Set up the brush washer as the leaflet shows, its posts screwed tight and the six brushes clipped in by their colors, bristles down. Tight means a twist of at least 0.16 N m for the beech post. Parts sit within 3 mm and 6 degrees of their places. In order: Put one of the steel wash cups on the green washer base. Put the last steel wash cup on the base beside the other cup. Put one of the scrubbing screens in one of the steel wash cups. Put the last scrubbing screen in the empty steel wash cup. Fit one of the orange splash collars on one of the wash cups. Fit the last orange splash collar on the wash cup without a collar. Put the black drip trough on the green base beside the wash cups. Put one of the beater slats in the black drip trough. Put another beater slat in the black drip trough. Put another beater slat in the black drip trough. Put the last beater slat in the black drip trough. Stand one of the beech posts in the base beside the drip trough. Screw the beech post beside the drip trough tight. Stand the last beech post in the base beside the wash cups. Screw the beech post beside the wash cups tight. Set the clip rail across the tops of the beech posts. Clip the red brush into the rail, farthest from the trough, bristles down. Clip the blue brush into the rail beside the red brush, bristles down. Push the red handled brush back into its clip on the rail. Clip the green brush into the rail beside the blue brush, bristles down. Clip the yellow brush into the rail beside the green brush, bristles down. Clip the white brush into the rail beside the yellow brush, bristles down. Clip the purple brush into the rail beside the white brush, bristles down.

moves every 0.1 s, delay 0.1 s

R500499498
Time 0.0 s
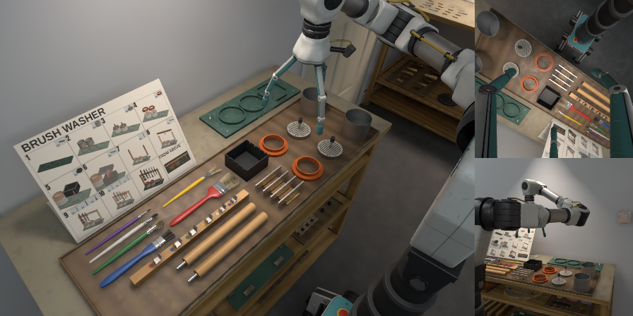C546 R541641433495600500437497422175t500404700i583548700m417548700e608607477

R489502493501500501500e496493499
R472506485e485480496
R455511477502500502500e474467492
R446514472503500503500e467460488
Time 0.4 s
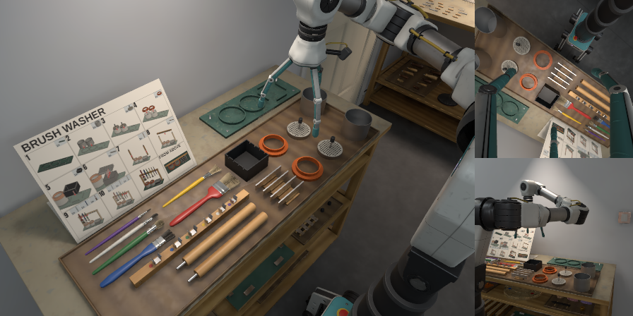C546 R536643431495600500437497422175t500404700i583548700m417548700e606605477

R443514471503500504500e465457484
R443512473503500504500e462465480
R443509474503500504500
R443511473503500504500
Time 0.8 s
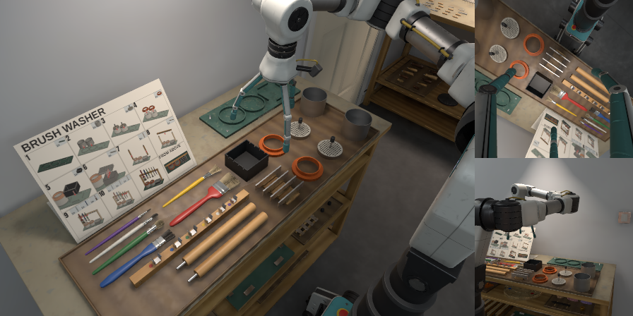C546 R518647422492600504437498422175t500404700i583548700m417548700e594592471

R443512474503500504500
R442513474503500505500
R442514475
R442515476503500504500
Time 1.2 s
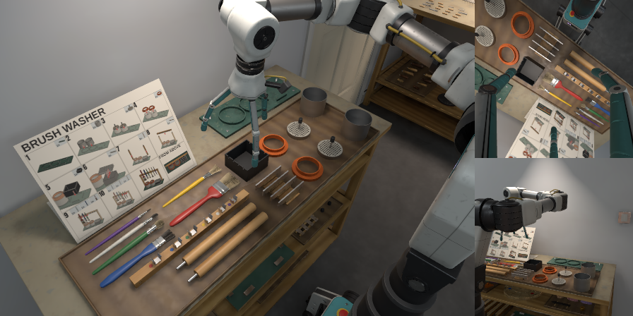C546 R500651415488599507437498422175t500404700i583548700m417548700e579590462

R453512480502500504500
R471507487502500503500
hold
hold
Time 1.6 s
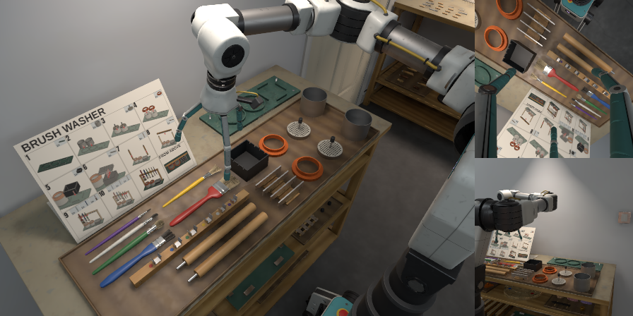C546 R485655409486599509437498422175t500404700i583548700m417548700e567591452

R500499499
hold
R495501498501500501500
R478506496504501504500
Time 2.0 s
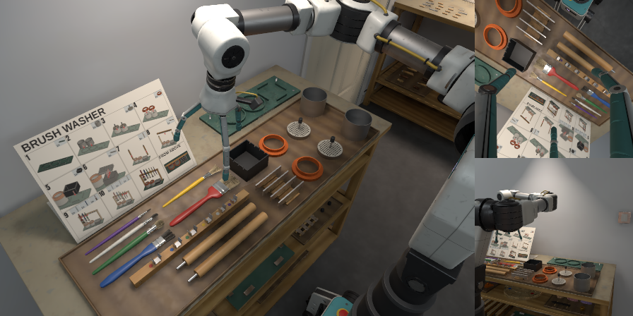C546 R485655409485598509437497422175t500404700i583548700m417548700e567591452

R459511494507502508500
R445516493509502510500
R440518493511503512500
R440519492511503512500
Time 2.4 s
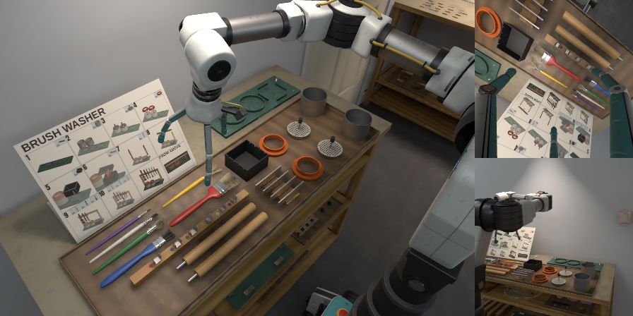C546 R472658408478596516436498423175t500404700i583548700m417548700e561591446

R440519490511503513500
R439519490511502513500
R442519491511502512500
R458513494508502509500
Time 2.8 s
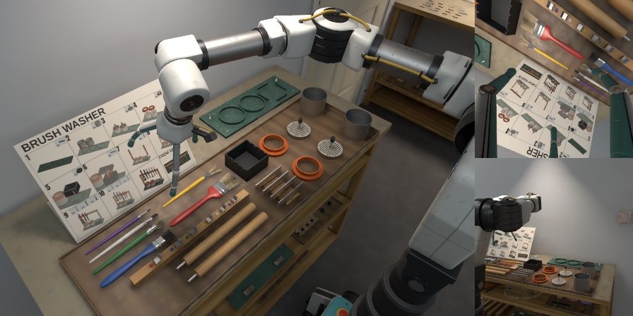C546 R452664406467590528434499425175t500404700i583548700m417548700e552593433

R477507497
hold
hold
hold
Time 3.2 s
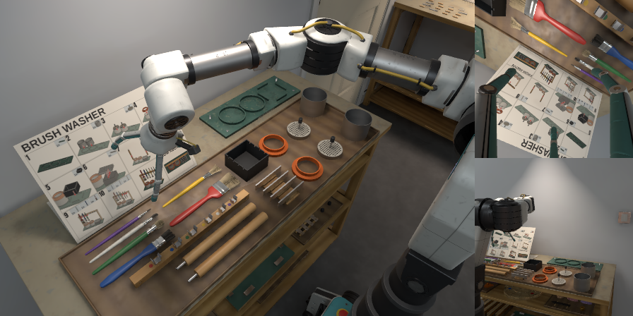C546 R444667406462587533433499426175t500404700i583548700m417548700e547595425

hold
hold
hold
R501498498
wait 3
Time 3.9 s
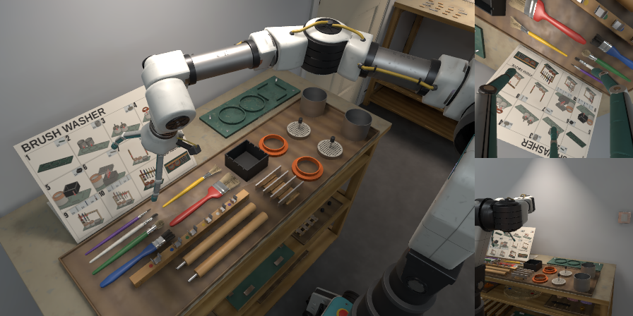C546 R444666406462586533433498426175t500404700i583548700m417548700e547595425

R502499498500499500500
R507497500499496498500
R515495503498493496500
R527492509496488492500
R537490513495485489500
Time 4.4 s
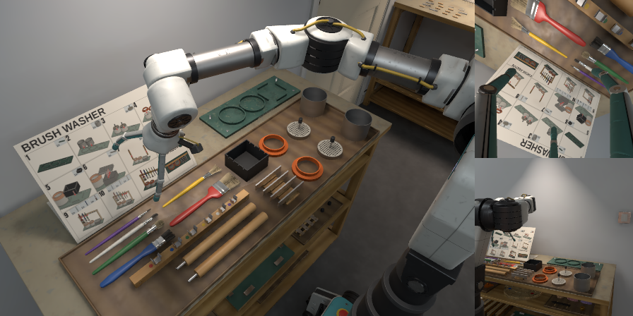C546 R445666406462587531435499424175t500404700i583548700m417548700e548595427

R543488516494482487500
R546488517494481486500
R546489517493480486500
R547490516493480486500
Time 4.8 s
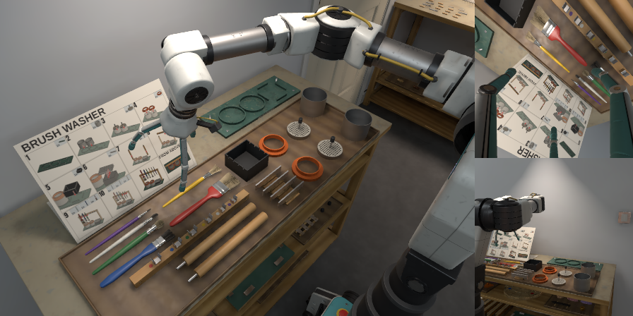C546 R458663410468593520450501413175t500404700i583548700m417548700e556594439

R546490516493480486500
R545489516494480486500
R545489517494480485500
R544491518494480486500t500503500i498499500m502499500
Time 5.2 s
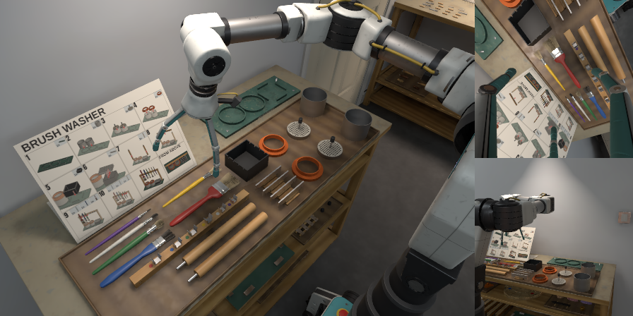C546 R473661414480598507471501404175t500404700i583548700m417548700e565594450

R544493520495479487500t500508500i493496500m507496500
R543495522496478490500t500512500i490494500m510494500
R543498525498477493500t500511500i490494500m510494500
R543500527499476496500t500511500i490495500m510495500
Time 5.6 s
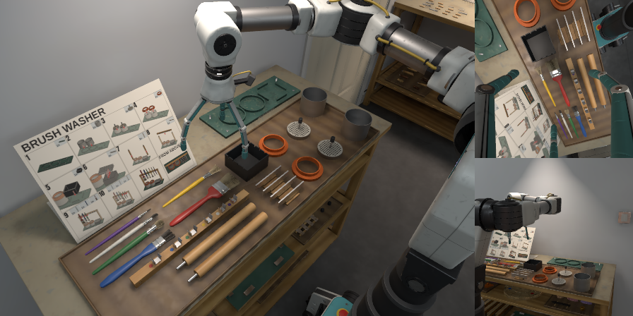C546 R488659420493600498494498400162t500412700i576544700m424544700e572595458

R543500528500476498500t500511500i490495500m510495500e540500527
R543500529500476499500t500502500i497498500m503498500
R541499530500475500500t500513501i484490502m516490502
R540500532500475500500t500503500i498498500m502498500
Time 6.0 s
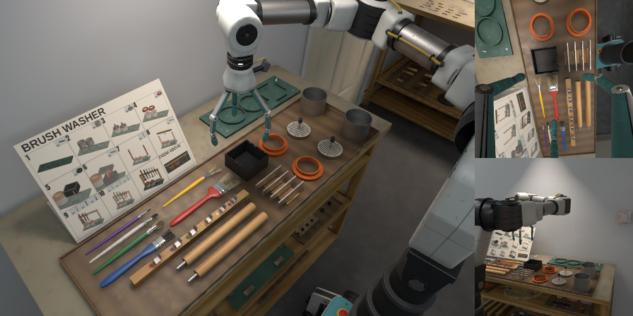C546 R501659429497600496520497402137t500425700i565538700m435538700e584595466

R539501534500475499500t500508501i490494501m510494501
R539502534501475499500t500497499i505503498m495503498
R539502533501475499500
R540501532500475500500
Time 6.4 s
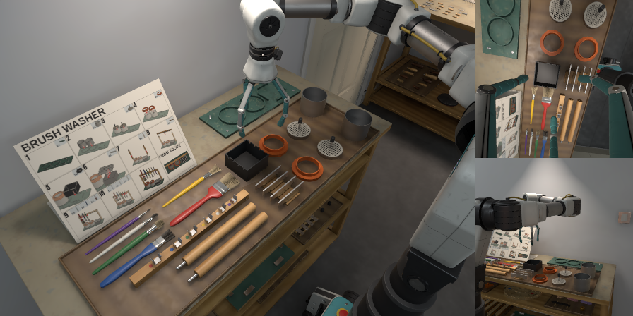C546 R514660440498600495546497411119t500432701i557532701m443532701e598596474

R541500532500475500500
R542499532500475500500
R541500530501475499500
R541501529501475499500
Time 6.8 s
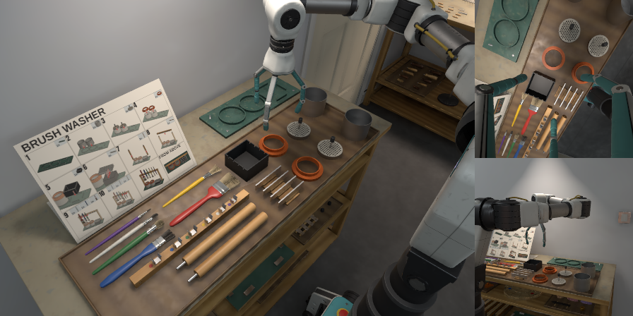C546 R528660450499600495569497428129t500429699i562535699m438535699e614598478

R540502529500475499500
R541502530500476500500
R542502530500475500500
R541502529500476500500e548501500
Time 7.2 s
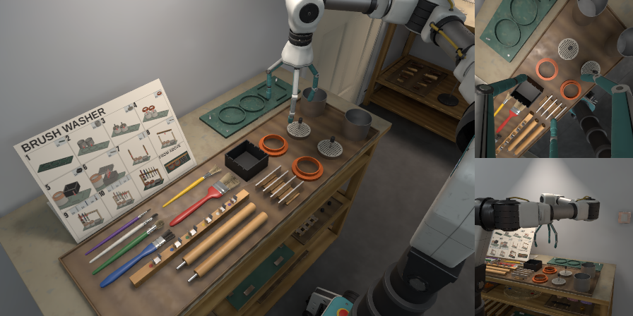C546 R541661460501600495586497449129t500429699i562535699m438535699e628599480

R535502525500479499500
R527501520500483499500
R516499512
hold
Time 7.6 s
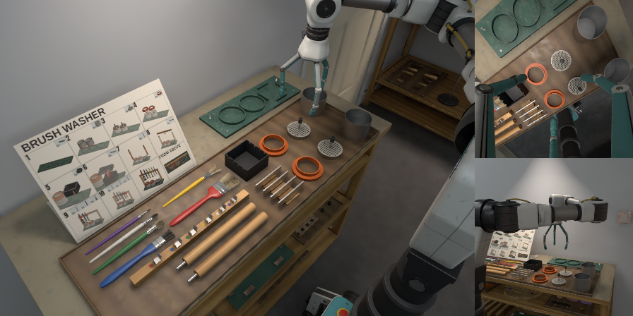C546 R553662469502600495596497472129t500429699i562535699m438535699e641599480

hold
hold
hold
B502497499
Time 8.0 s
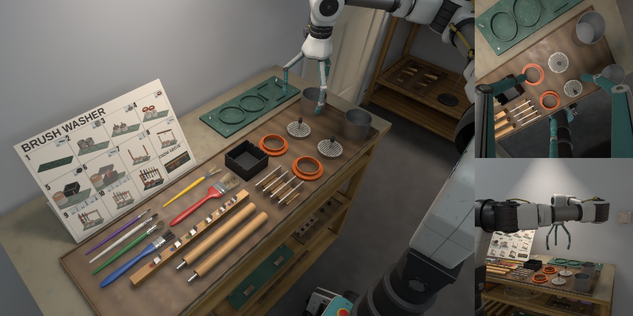C546 R555662471502600495597497476129t500429699i562535699m438535699e643599480

B507487496
B513472492
B519458489
B524449486
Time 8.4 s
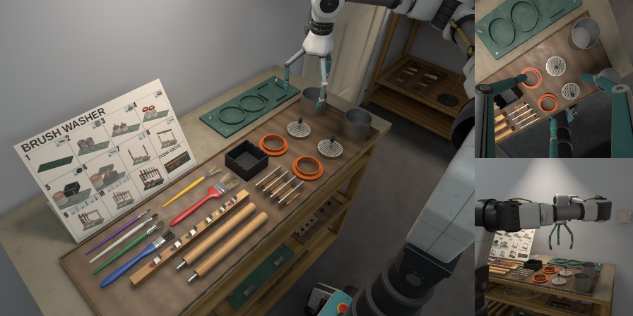C546 R558662477503600496597496474129t500429699i562535699m438535699e646599485

R506501505 B526445485
B525447485
B522455487
R498497495501499500500 B517467489
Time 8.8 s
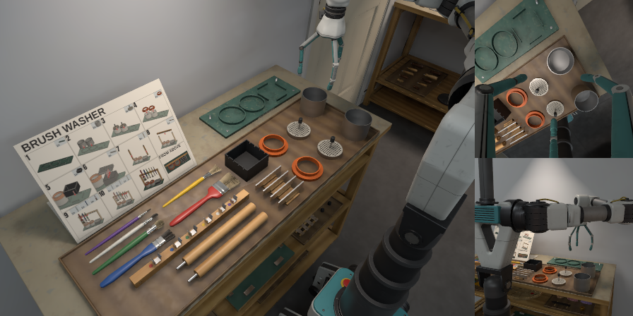C546 R572663505502600495595497470129t500429699i562535699m438535699e660600506

B510481493
hold
hold
hold
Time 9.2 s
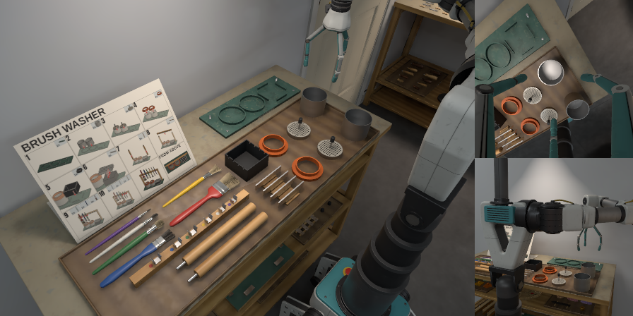C546 R577663513502600495595497469129t500429699i562535699m438535699e663599516

hold
hold
hold
hold
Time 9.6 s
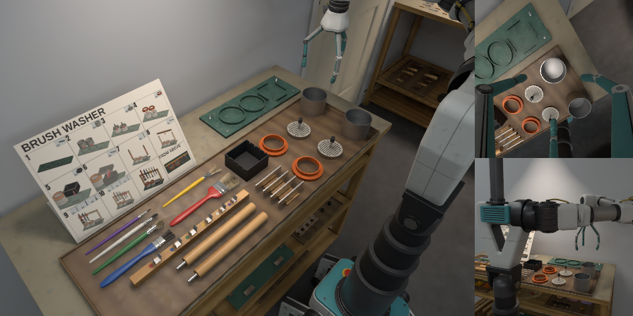C546 R575662512502600496595497469129t500429699i562535699m438535699e664599515

hold
hold
hold
R499508501t500502500i498499500m502499500e503500499
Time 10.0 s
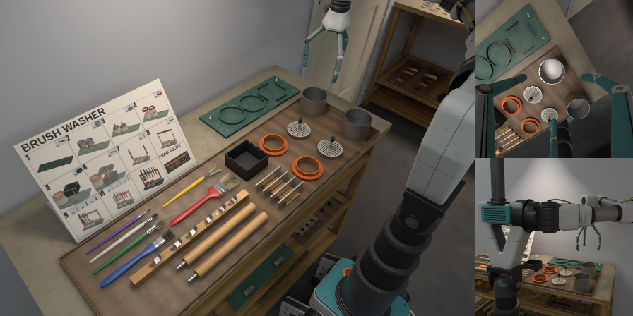C546 R576662512502600496595497469129t500429699i562535699m438535699e665599515

R499519505500499500500t500505500i493496501m507496501
R497536510500498500500t500502500i498499500m502499500
R495550513500497500500
R493557514500496500500
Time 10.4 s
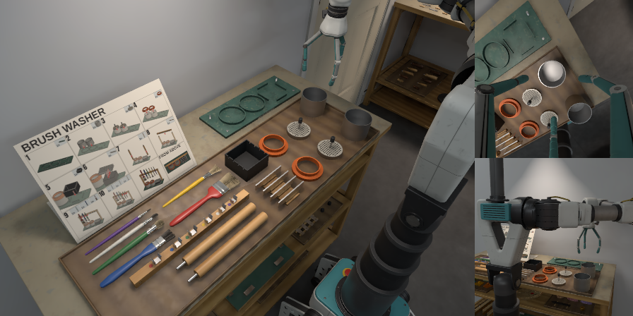C546 R576669514502600495595497470121t500432699i558533700m442533700e664600515

R492558513
R493559509501497500500
R495559505e494520500
R497553503501499501500
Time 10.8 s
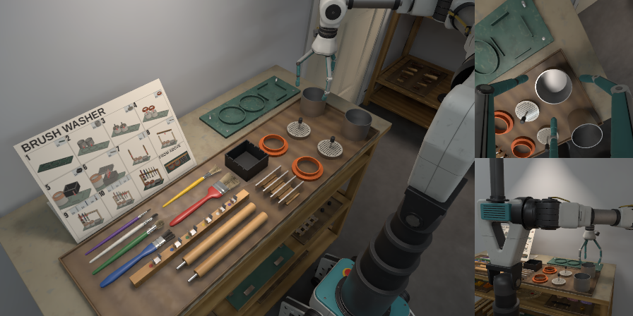C546 R573688519503600495596496474124t500432699i559534699m441534699e662607516

R499542502
R500525502
hold
hold
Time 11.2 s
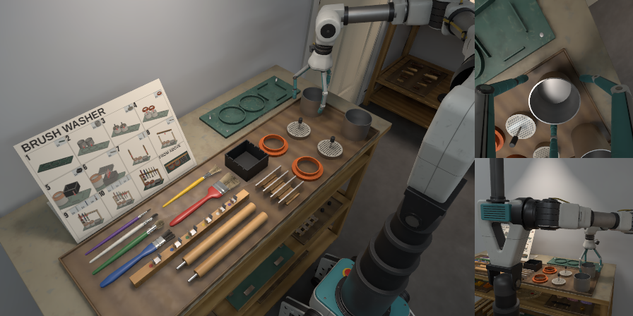C546 R573702520502600496597497474124t500432699i559534699m441534699e660612515

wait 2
Rt500503500i497498500m503498500
Rt500508500i492495500m508495500
Rt500512500i489494500m511494500
Rt500512500i489494500m511494500
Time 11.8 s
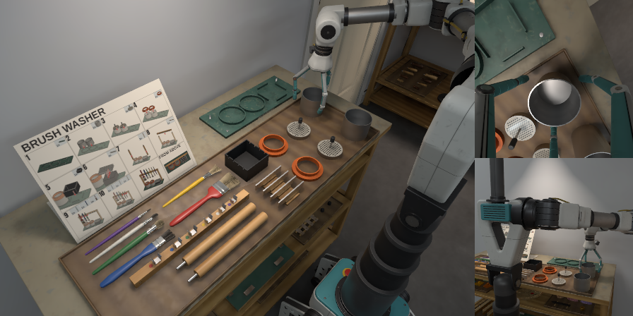C546 R573702520502600496597497474116t500435699i556532699m444532699e660612515

Rt500512500i489494500m511494500
Rt500501500i498499500m503499500
Rt500507500i490494500m510494500
Rt500513499i481489498m519489498
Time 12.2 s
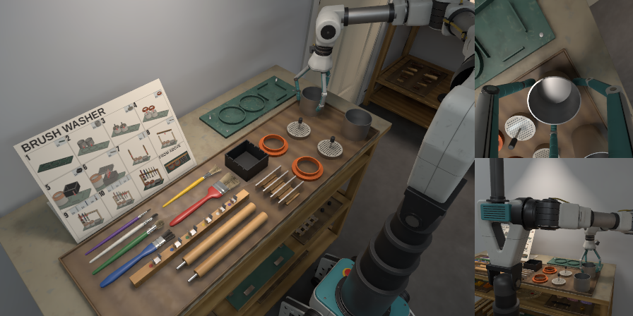C546 R573702520502600496597497474091t500449700i545526699m454526699e660612515

Rt500520497i474485496m526485496
Rm526486496
hold
Rt500516498i475486496
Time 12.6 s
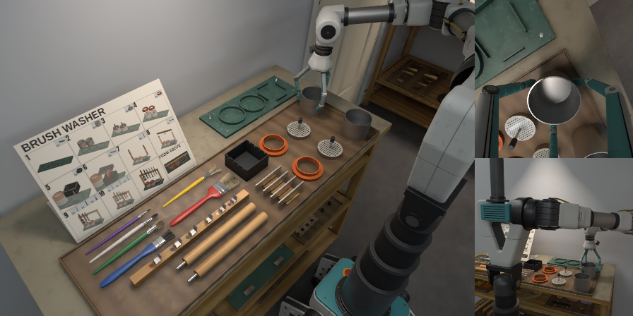C546 R573702520502600496597497474087t500451699i544525699m456525699e660612515

Ri474486496
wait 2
R501489498
R500479498
R494466497
R486460495
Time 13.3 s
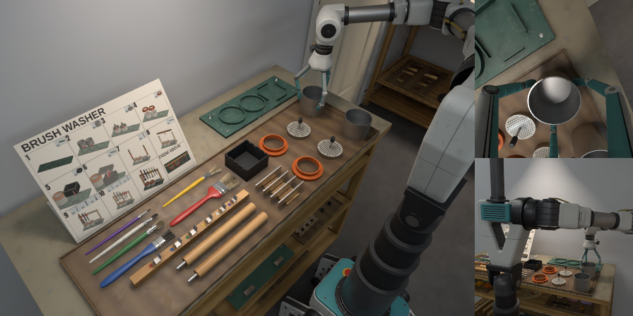C546 R573700520502600496597497474087t500451699i544525699m456525699e661612515

R469467492
R455478491
R444490489
R440495488i474487496m527487496e442499500
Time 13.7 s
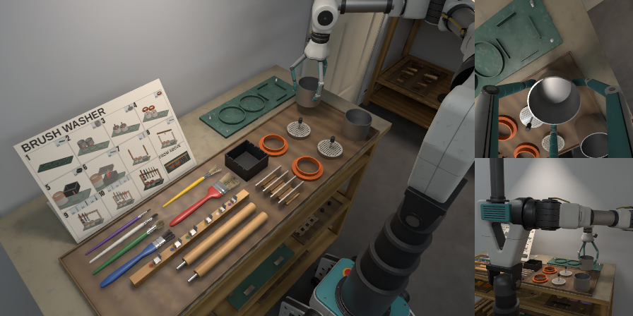C546 R565690518502600496597497474087t500451699i544525699m456525699e654609516

R439497487500500500500
R439497487
R439497487
R437497488
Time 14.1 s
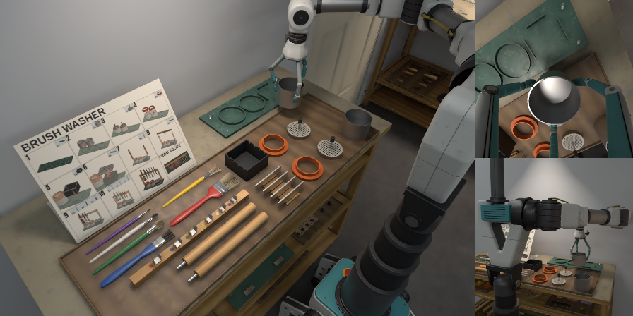C546 R546689515503600495597496474087t500451699i544525699m456525699e635609515

R437497488
R438497489
R439500489
R440504489
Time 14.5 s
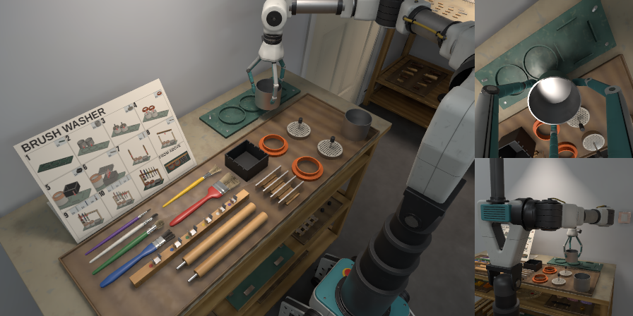C546 R526689511503600495597496474087t500451699i544525699m456525699e615609510

R441510488
R442514487
R451515488
R461513490
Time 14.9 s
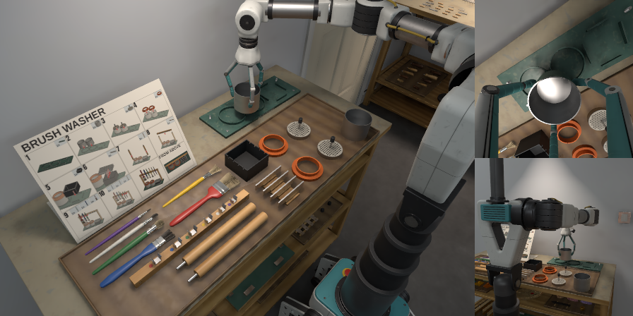C546 R507692508503600495597496474087t500452699i544525699m456525699e595611500

R477507494
R489503497i473488496
hold
R500499499
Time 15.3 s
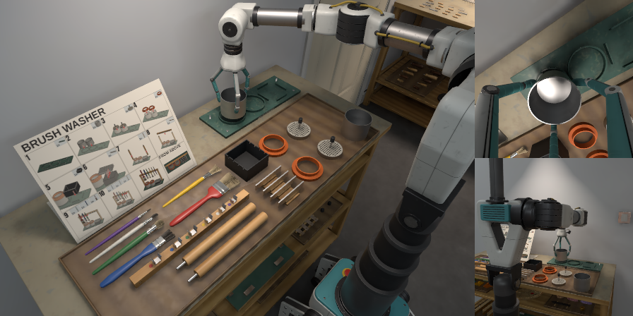C546 R497695506503600495597496474087t500452699i544525699m456525699e585613492

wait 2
R500499498
R498501497
R497504497
R497505497
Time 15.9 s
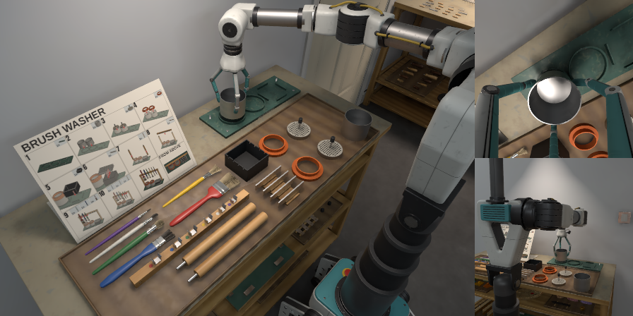C546 R496696506502600495597497474087t500452699i543525699m456525699e584613492

R499505498
R500504498t500515499m527488496
R501504499
R501504499
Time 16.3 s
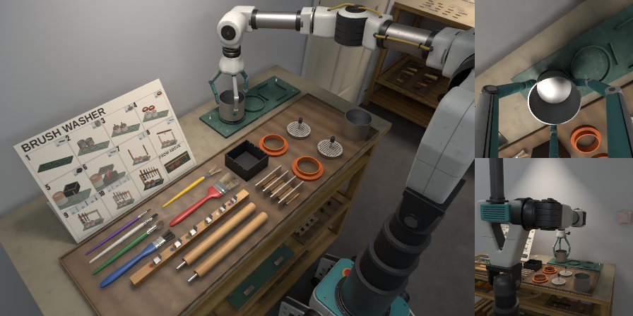C546 R496698506502600495597497474087t500452699i543525699m456525699e583614490

R500504499
R500505498
R500505498
R500504498
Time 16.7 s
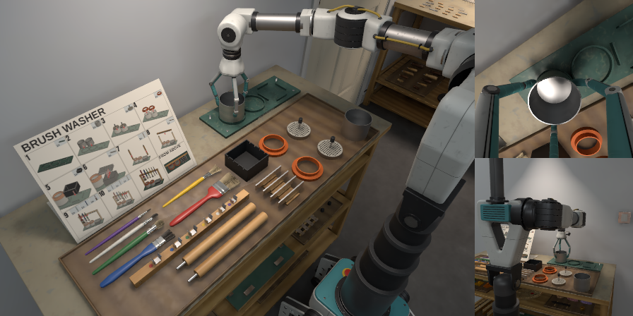C546 R496700506502600495597497474087t500452699i544525699m456526699e583615490

R500503498
R500503498
R500498499
R501498499
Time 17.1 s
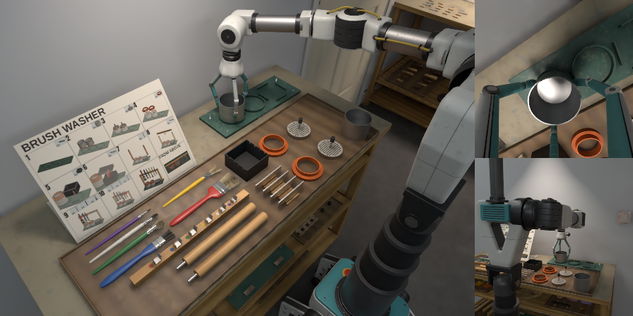C546 R496701506502600496597497474087t500452699i544526699m456526699e583616489

hold
hold
hold
hold
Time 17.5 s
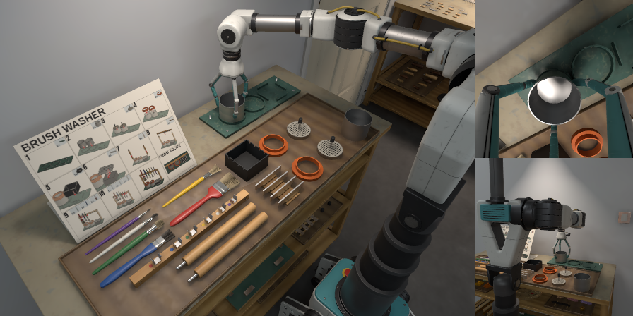C546 R496701506502600495597497474087t500452699i543525699m456526699e583616490

Rt500512499i478490497m522490497
Rt500504500i492496500m509496500
Rt500499500i501500500m499500500
Rt500499500i501501500m499501500
Rt500498500i501501500m499501500
Rt500498500i501501500m499501500
Rt500494500i504502500m496502500
Rt500489500i509505500m491505500
Rt500485500i512507500m488507500
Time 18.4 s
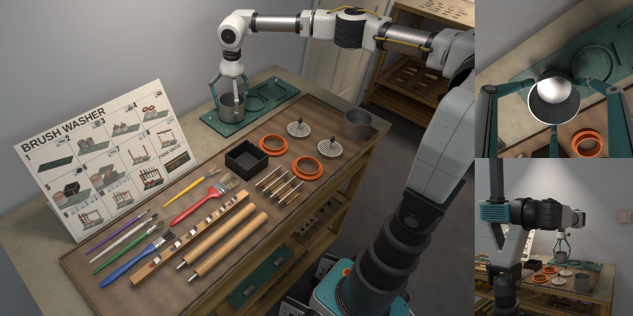C546 R496700506502600495597497474097t500446699i548528700m452528700e583616490

Ri509505500m492505500
hold
hold
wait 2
R500489499
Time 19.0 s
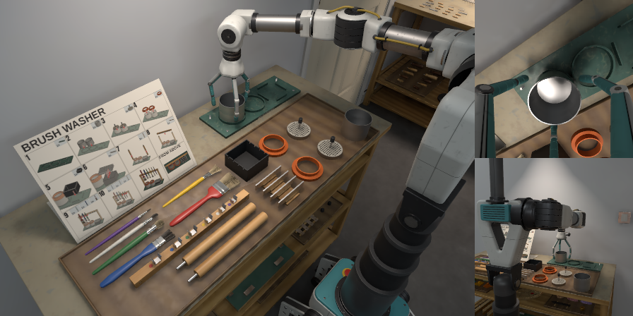C546 R496701506502600495597497474121t500433699i558534700m442534700e583616490

R500477499
R502460500
R506451500i501500500m499500500
R518454497
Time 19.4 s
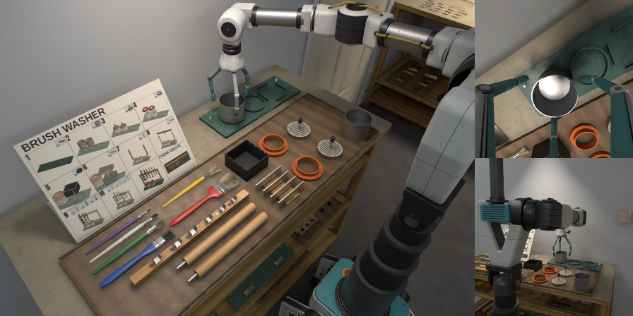C546 R496693506502600496597497474121t500433699i558534700m442534700e584613491

R532464494
R547478489
R558487487
R565494486
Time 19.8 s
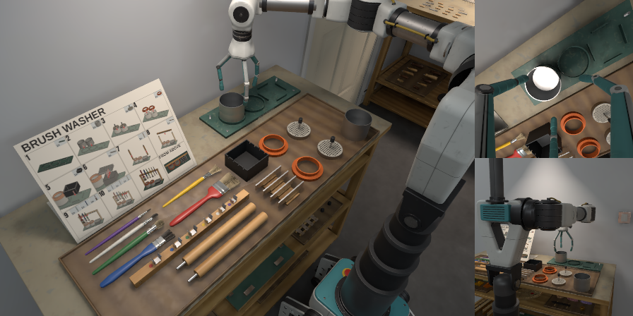C546 R506682505502600496597498474122t500433699i559534700m442534700e593607499

R568497486
R568499486
R567501486
R566502485
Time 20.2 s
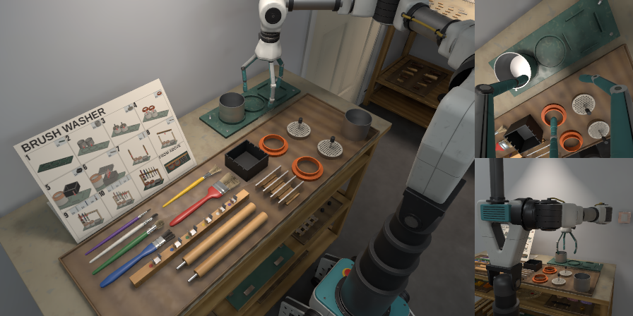C546 R527682501501600496597498474122t500433699i559534700m442534700e614606510

R566502485
R567500486
R567498487
R567497487
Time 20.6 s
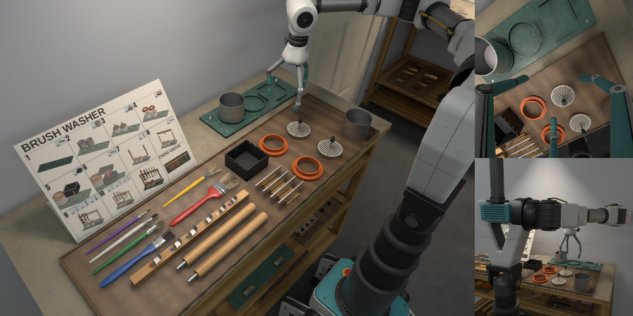C546 R548682497501600496597498474122t500433699i559534700m442534700e634607515

R566497486
R566497485
R567496486
R565496486e565495490
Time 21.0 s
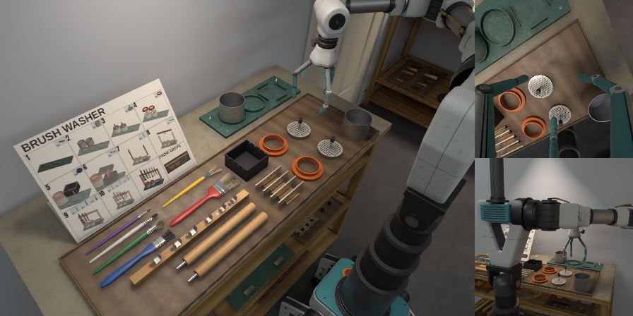C546 R570682494501600496597498474122t500433699i559534700m442534700e654607516

R564496486
R563498486
R563500486
R557508488
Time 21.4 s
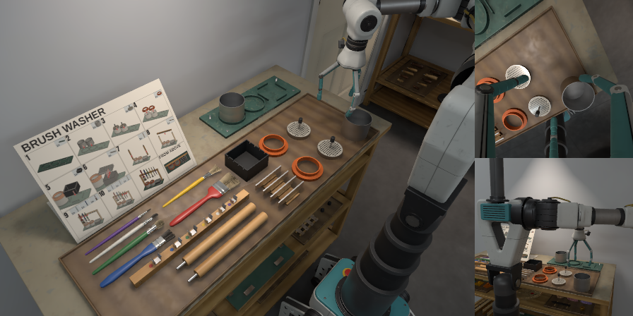C546 R590681490501600496597498474122t500433699i559534700m442534700e675605513

R547518489
R532534493
R518547496
R509549498
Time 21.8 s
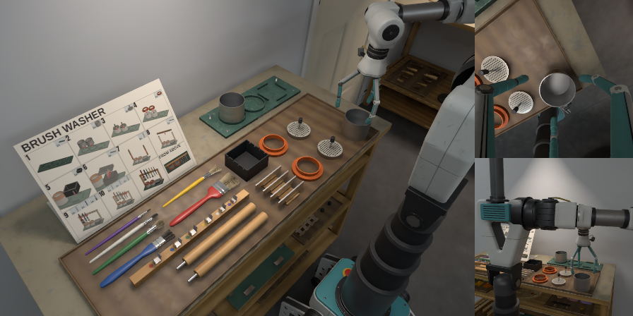C546 R605688487502600496597497474122t500433699i559534700m442534700e691606507

R505542499
R503526499
hold
hold
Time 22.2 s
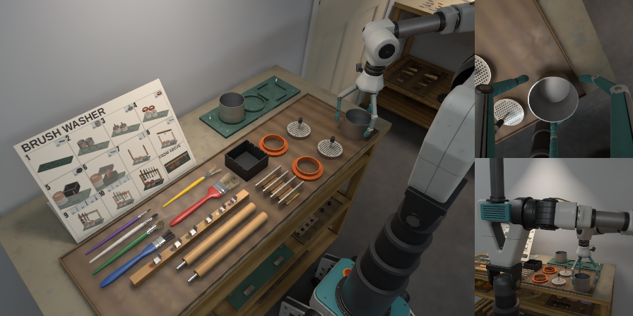C546 R607701487502600495597497474122t500433699i559534700m442534700e692609506

R500500498
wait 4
R499498499
hold
hold
